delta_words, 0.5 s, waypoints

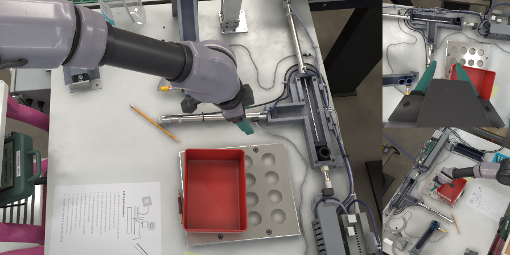R 126 823 347, 38 93 4, 10 0 -100, 50. Camera 1037, 0 93 37, 100 0 0

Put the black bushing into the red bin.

R right 180 down 98 near 34 tipaway 1 tipright 7
